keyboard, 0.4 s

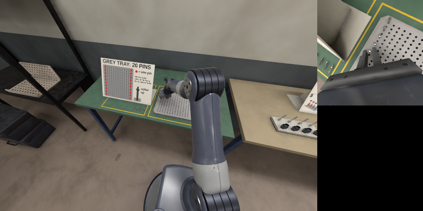R 27 620 619, -28 85 44, 84 0 54, 16. Base. Camera 665, 0 77 64, 100 0 0

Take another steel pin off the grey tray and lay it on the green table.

> f8
